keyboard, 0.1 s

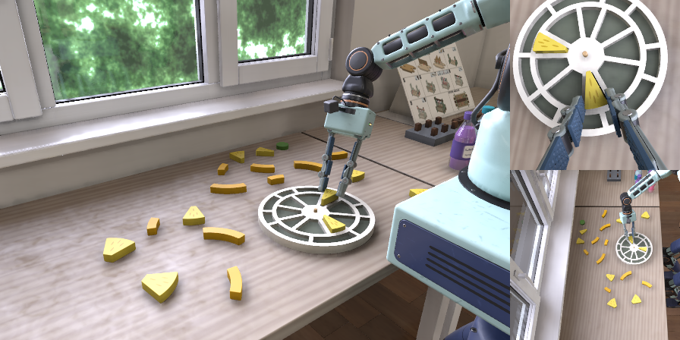R 180 414 814, -24 91 -34, -82 -1 57, 32. Base. Camera 466, 0 42 91, 100 0 0

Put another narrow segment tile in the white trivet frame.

> f1 x4
